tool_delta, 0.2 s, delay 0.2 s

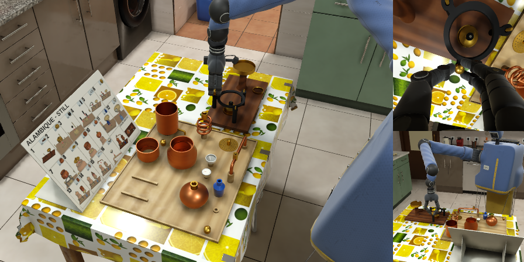R 80 935 1283, 0 100 0, -8 0 -100, 9, tips 0 -18 177, 15 14 178, -15 15 178. Base. Camera 1046, 0 67 74, 100 0 0

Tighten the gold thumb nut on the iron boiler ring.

R501502499500500566491t500510496i500495498m500495498
